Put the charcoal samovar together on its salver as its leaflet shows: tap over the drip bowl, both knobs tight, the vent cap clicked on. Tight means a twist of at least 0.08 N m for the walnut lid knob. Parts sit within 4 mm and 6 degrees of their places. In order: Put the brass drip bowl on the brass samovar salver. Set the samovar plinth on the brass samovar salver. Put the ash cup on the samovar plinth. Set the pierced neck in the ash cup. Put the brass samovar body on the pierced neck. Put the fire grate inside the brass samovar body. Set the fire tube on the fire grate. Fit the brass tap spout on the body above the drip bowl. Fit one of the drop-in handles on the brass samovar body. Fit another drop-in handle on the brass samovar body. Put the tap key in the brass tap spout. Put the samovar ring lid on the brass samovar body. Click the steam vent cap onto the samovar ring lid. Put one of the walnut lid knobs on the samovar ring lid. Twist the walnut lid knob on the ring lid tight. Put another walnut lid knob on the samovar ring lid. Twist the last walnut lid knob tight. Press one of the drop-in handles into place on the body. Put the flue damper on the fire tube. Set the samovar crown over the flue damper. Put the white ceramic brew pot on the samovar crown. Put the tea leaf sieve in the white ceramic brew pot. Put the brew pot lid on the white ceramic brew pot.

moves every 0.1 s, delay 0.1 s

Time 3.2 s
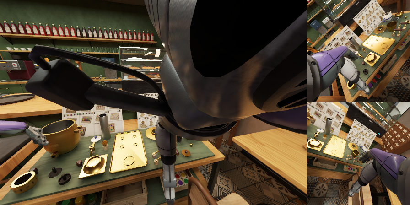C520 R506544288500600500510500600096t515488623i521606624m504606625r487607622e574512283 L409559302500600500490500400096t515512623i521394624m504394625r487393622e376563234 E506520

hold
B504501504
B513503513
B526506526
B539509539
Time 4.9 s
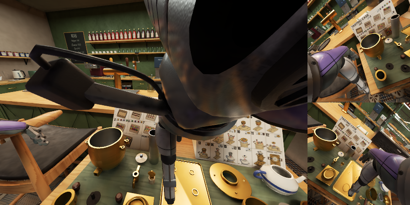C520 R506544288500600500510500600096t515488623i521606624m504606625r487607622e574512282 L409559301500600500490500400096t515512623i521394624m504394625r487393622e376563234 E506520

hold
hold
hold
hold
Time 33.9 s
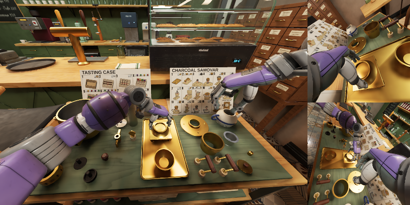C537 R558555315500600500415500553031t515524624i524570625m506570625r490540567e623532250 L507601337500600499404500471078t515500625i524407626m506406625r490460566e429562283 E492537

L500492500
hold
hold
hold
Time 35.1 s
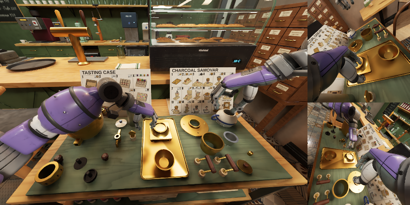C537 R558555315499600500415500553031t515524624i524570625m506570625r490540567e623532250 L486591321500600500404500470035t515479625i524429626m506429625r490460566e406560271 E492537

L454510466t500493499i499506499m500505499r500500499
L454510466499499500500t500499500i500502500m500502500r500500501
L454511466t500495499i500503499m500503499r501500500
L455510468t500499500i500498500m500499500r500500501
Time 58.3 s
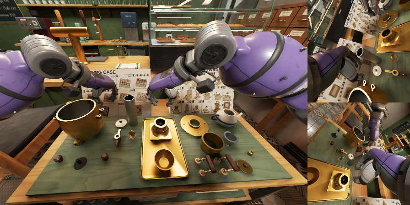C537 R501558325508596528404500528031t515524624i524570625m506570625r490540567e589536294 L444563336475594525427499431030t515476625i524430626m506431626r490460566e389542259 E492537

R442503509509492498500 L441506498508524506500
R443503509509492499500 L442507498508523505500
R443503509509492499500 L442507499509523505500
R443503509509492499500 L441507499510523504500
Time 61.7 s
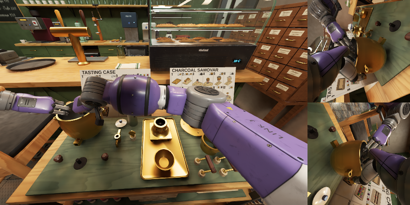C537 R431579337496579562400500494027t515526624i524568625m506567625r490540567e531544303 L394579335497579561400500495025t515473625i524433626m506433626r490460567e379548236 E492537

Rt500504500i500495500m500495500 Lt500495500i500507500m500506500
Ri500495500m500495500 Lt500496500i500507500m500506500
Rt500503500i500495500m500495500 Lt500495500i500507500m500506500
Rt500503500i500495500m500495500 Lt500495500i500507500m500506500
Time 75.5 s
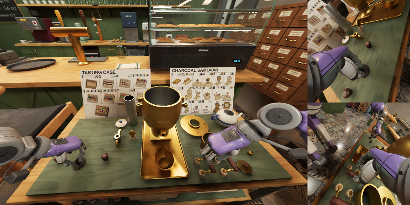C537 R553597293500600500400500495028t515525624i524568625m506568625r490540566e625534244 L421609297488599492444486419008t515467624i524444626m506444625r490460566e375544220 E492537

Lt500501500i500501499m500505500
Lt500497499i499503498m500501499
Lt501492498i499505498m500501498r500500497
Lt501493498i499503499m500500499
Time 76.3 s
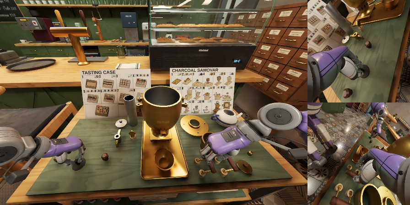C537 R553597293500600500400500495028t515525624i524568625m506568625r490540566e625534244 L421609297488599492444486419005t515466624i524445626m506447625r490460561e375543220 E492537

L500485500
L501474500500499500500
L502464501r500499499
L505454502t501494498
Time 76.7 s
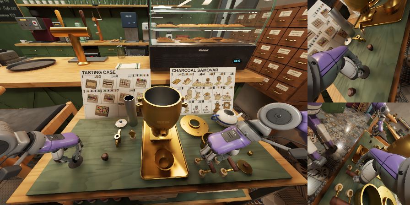C537 R553597293500600500400500495028t515525624i524568625m506568625r490540566e625534244 L421599297488599492444486418004t515465624i524445626m506447625r490460559e375541219 E492537

L507447503t501493498i499505498m500502499r500499499e500490508
L512445505500499500500t501492498i499506498r500499498e501493515
L517446508m500503499e503496525
L523449510499498500500r500499498e505499535
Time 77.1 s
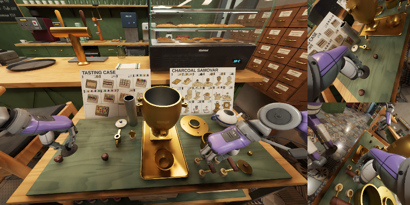C537 R553598293500600500400500495028t515525624i524568625m506568625r490540566e625534244 L426578299488599492445486417003t515465624i524445626m506447625r490458557e375538224 E492537

L528451513499498500500r500499499e508497543
L533457515500497500500
L538460517500497500500
L541466519500496500500
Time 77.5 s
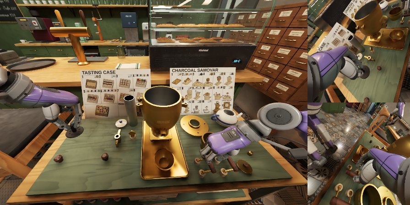C537 R553597293500600500400500494028t515525624i524568625m506568625r490540566e625534244 L439559305488599491448486415003t515465624i524446626m507447625r490457556e380536244 E492537

L545471521500496500500
L547477521500496500500
L550481522500496500500
L551484523500496500500e539483543
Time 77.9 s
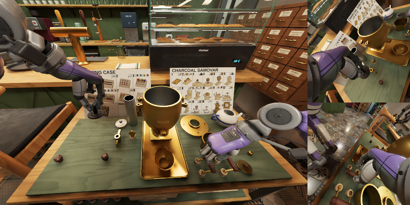C537 R553597293500600500400500494028t515525624i524568625m506568625r490540566e625534244 L458548314489599490454486413003t515465624i524446626m507447625r490457556e394531266 E492537

L551487523501496500500
L551488523501495500500
L550489522501495500500
L552488523501496500500
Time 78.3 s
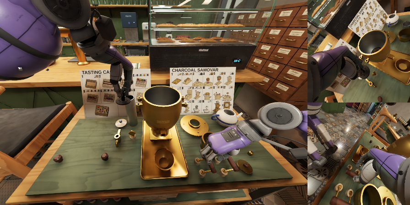C537 R553597293500600500400500494028t515525624i524568625m506568625r490540566e625534244 L479543323489599489460485410003t515465624i524446626m507447625r490457556e412524280 E492537

L551488523501496500500
L551490523501495500500e550482517
L550494522501495499500
L539503518501497499500
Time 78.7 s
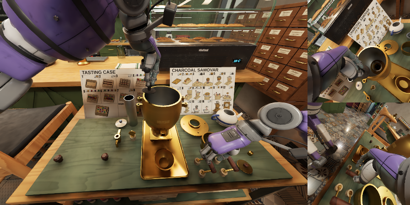C537 R553597293500600500400500494028t515525624i524568625m506568625r490540566e624534244 L500539332490599488466485407003t515465624i524446626m507447625r490457556e433518288 E492537

L524515511
L509517505501499500500
L502510502
hold
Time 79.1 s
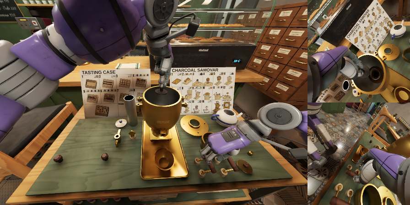C537 R553597293500600500400500495028t515525624i524568625m506568625r490540566e625534244 L507544335490599489467486406003t515465624i524446626m507447625r490457556e439520290 E492537

hold
hold
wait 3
Rt500496500i499503500m500504500 L501508501
L502517503
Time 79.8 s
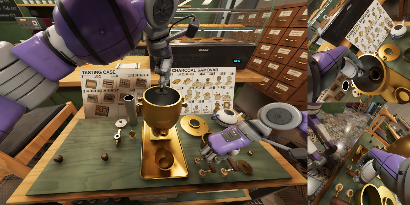C537 R553597293500600500400500495028t515525624i524569625m506568625r490540566e625534244 L507544336490599489467486406003t515465624i524446626m507447625r490457556e439520290 E492537

Rt500497500i500503500 L501529503
L501535501
L500539500
L500539500e494520500
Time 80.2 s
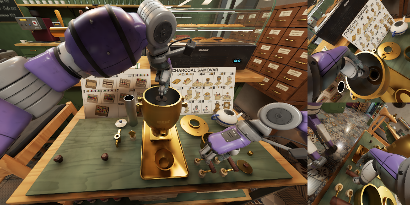C537 R553597293500600500400500495035t515522624i524572625m506572625r490540566e625534244 L507556336490599489467486407003t515465624i524446626m507447625r490457556e437528291 E492537

L499541500e493520499
L500539500e495521499
L500536500e496520499
L500531500e498517499
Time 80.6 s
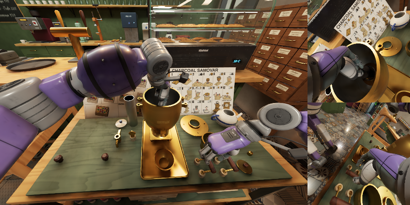C537 R553598293500600500400500495035t515522624i524572625m506572625r490540566e625534244 L507573336490599489467486407003t515465624i524446626m507447625r490457556e435537290 E492537

L500525500e499513499
L500519500e499509499
L500516500
L500513500t502493498i498506498r500499499
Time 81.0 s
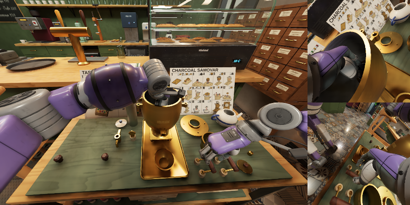C537 R553597293500600500400500495035t515522624i524572625m506572625r490540566e625534244 L507583337490599489467486406003t516464624i525445626m507447625r490457556e434541290 E492537

L499510499
hold
Lm500500499
hold
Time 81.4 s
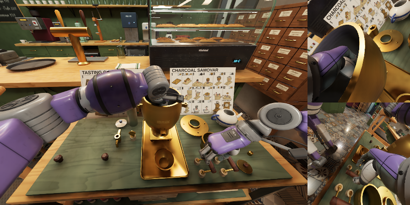C537 R553597293500600500400500495035t515522624i524572625m506572625r490540566e625534244 L507586337490599489467486406003t516465624i524446626m506448624r490456555e434543290 E492537

hold
Lt501496499i499503499
Lt500501500i500501500m500501500
Li500499500m500499500
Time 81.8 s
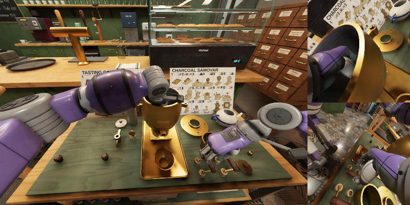C537 R553597293500600500400500495035t515522624i524572625m506572625r490540566e625534244 L507586336490599489467486406004t515466624i524445626m506448624r490456555e434543290 E492537

Lt500501500i500498500
Lt500501500i500497500m500497501
Lt500502500i500497500m500497501
Lt500508500i500490500m500489501r500502504
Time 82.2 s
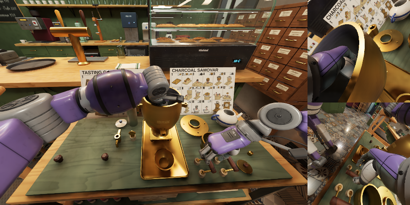C537 R553597293500600500400500495035t515522624i524572625m506572625r490540566e625534244 L507586336490599489467486406009t515468624i524442626m506445625r490456555e434543290 E492537

Lt500506500i499492499r500501505
Lt500503500r500501505
Lt500499500m500497500r500501505
L500496500r500501505
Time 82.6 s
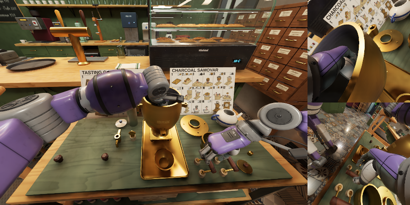C537 R553597293500600500400500495035t515522624i524572625m506572625r490540566e625534244 L507586336490599489467486406023t515473624i523435625m506435625r490458561e434543290 E492537

L500489500r500501504
L500484500r500501503
L500483500
L500487500
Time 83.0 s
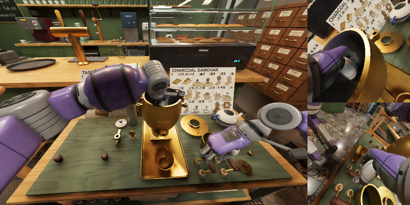C537 R553597293500600500400500495035t515522624i524572625m506572625r490540566e625534244 L507581336490599489467486406022t515472624i523434625m506435625r490460566e434540290 E492537

hold
hold
hold
L500487496t500506500i500494500m500494500
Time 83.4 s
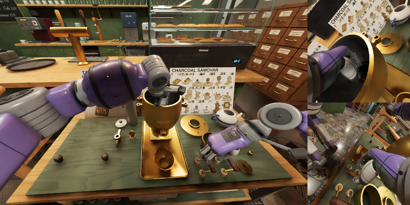C537 R553597293500600500400500495035t515522624i524572625m506572625r490540566e625534244 L507579336490599489467486407022t515472624i523434625m506435625r490460566e435539290 E492537

L500473492t500512500i500488500m500488500
L496458489t500516500i500484500m500484500
L492451490500500499500t500518500i500483500m500482500e492474498
L484446495501500498500i500488500e488470496
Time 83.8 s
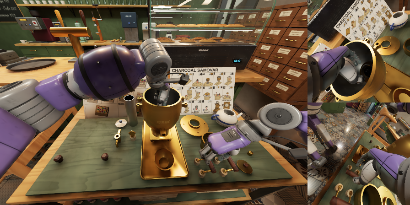C537 R553597293500600500400500495035t515522624i524572625m506572625r490540566e624534244 L506564333491599489467487406055t515488625i523418625m507418625r490460566e433532290 E492537

L477448501502500498500e485474494
L469454509502500498500e481480492
L463460516503500498500e479484491
L458469522503500498500e478490490
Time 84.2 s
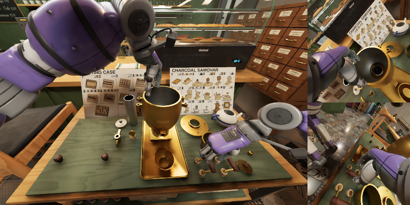C537 R553597293500600500400500495035t515522624i524572625m506572625r490540566e625534244 L494544336494600493467491406069t515495624i523412625m507411625r490460566e425523287 E492537

L455475527503500497500e478495489
L454483530504500497500e479498490
L455491531504500497500
L463512525503500497500
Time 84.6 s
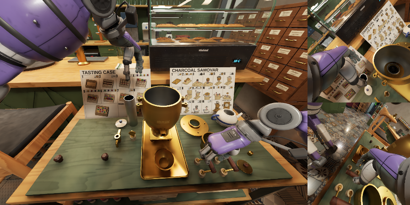C537 R553597293500600500400500495035t515522624i524572625m506572625r490540566e625534244 L475537348498600498466497406069t515495624i523412625m507411625r490460566e417522283 E492537

L474535518502500498500
L486551509
L495554503
L500546500
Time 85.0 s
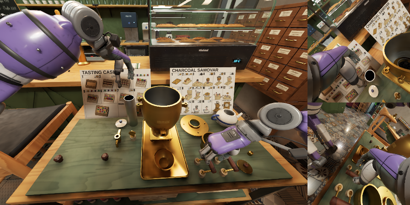C537 R553597293500600500400500495035t515522624i524572625m506572625r490540566e625534244 L468554352500600500466500406069t515495624i523411625m507411625r490460566e411533280 E492537

L501533500
L501517500
hold
hold
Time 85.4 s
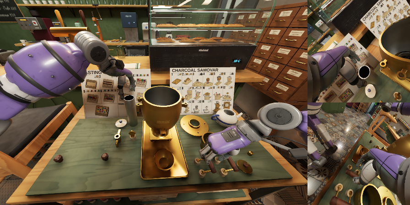C537 R553597293500600500400500495035t515522624i524572625m506572625r490540566e625534244 L468563352500600500466500406069t515495624i523411625m507411625r490460566e410538279 E492537

hold
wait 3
L500511500e497501498
L500521500
L499526499
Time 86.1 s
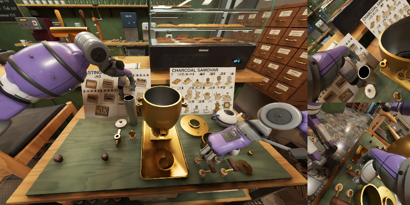C537 R553597293500600500400500495035t515522624i524572625m506572625r490540566e624534244 L468566353500600500466500406069t515495624i523411625m507411625r490460566e409539279 E492537

L500523500
L500515500
hold
hold
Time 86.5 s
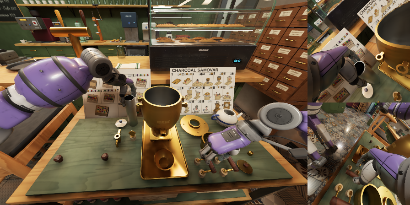C537 R553597293500600500400500495035t515522624i524572625m506572625r490540566e625534244 L468574352500600500466500406069t515495624i523411625m507411625r490460566e408543278 E492537

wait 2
Lt500494500i500506500m500506500
Lt500489500i500512500m500511500
Lt500488500i500513500m500512500
Lt500489500i500511500m500512500
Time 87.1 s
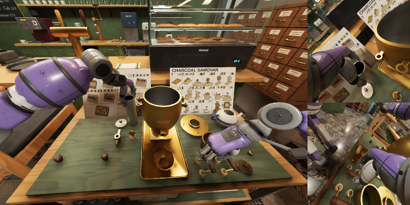C537 R553597293500600500400500495035t515522624i524572625m506572625r490540566e625534244 L468573352500600500466500406054t515488624i523420625m507419625r490460566e408543278 E492537

Lt500496500i500499500m500505500
Lt500497500i500501500m500501500
Lt501487498i499506499m500504498r500500498
Lt501478496i499513498m499510497r500500497
Lt502475495i499514498m499512497
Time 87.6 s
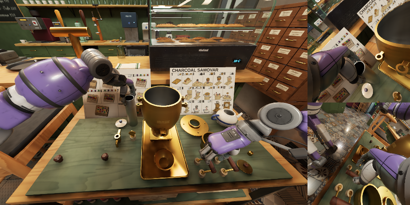C537 R553597293500600500400500495035t515522624i524572625m506572625r490540566e625534244 L468573352500600500466500406046t515484625i524423625m507423625r490460565e408543278 E492537

Lt502474494i499516497m499514496r500500497
L500499500m500514496r500500497
L500498500
L500492500r500500497
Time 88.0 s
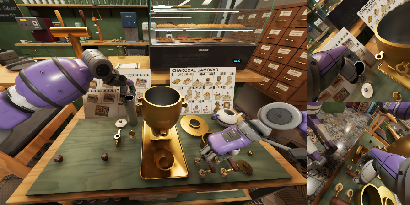C537 R553597293500600500400500495035t515522624i524572625m506572625r490540566e625534244 L468573352500600500466500406044t515484625i524424625m506425625r490460561e408543278 E492537

L500483500
L500471500
L501459500r500499498
L501449500
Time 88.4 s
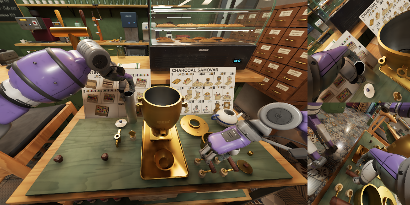C537 R553597293500600500400500495035t515522624i524572625m506572625r490540566e625534244 L468563352500600500466500406044t515484625i524424625m506425625r490459558e409538279 E492537

L501443500
L500441499r500499498e511466505
Re500500501 L500440500e512464504
Re500501499 L501439500e514463503
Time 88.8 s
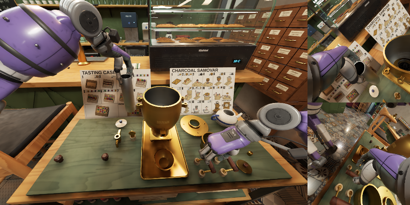C537 R553598294500600500400500495035t515522624i524572625m506572625r490540566e625534244 L468540353500600500466500406044t515484625i524424625m506425625r490458556e414525282 E492537

L503443499500499500500e519465503
L508439496e522463502
L515445493500498500500e525465500
L526451489501497500500
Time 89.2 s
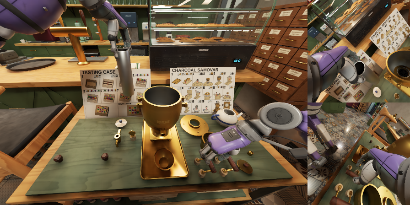C537 R553598293500600500400500495035t515522624i524572625m506572625r490540566e625534244 L472516351501600500468500405044t515484625i524424625m506425625r490458556e423510282 E492537

L537461484500496501500
L545471480500496501500
L551480478500495500500
L552492478500495500500
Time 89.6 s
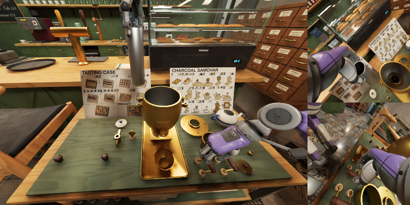C537 R553598293500600500400500494035t515522624i524572625m506572625r490540566e624534244 L489503344500600500474500404044t515484625i524424625m506425625r490458556e436500283 E492537

L552500478500495500500e529490500
L542509481500496500500e520497501
L525517488e507507504
L509518496e497509504
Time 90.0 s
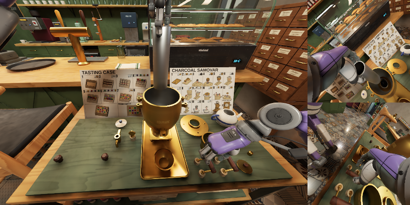C537 R553597293500600500400500494035t515522624i524572625m506572625r490540566e624534244 L506506336500600500479500402044t515484625i524424625m506425625r490458556e444498284 E492537

L502511499
hold
hold
L500498500
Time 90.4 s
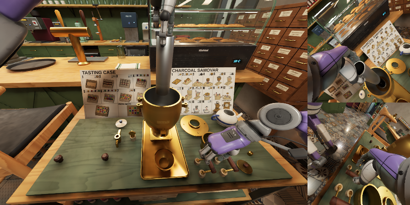C537 R553598293500600500400500495035t515522624i524572625m506572625r490540566e624534244 L507509336500600500479500402044t515484625i524424625m506425625r490458556e443500284 E492537

hold
hold
hold
L500508500
